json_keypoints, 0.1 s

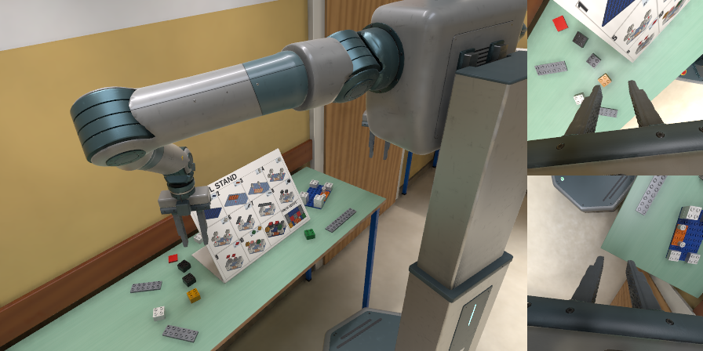R 362 -199 209, 0 0 -100, 83 56 0, 39. L 323 547 199, -1 0 -100, -44 -90 1, 46. Base. Camera -450 701 853, 76 -39 -52, -49 -87 -8
{"right": {"points": [361.5, -199.4, 328.8, 337.0, -216.1, 208.8, 386.2, -182.8, 208.8]}, "left": {"points": [323.7, 547.1, 319.3, 308.2, 516.8, 199.5, 337.7, 576.4, 199.1]}, "base": [0.0, 0.0, 0.000]}

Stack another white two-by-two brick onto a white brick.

{"right": {"points": [361.9, -199.3, 328.7, 337.5, -215.8, 208.7, 386.3, -182.8, 208.7]}, "left": {"points": [313.6, 608.8, 290.1, 301.3, 578.4, 170.0, 326.5, 639.8, 170.2]}, "base": [0.1, -0.1, 0.000]}
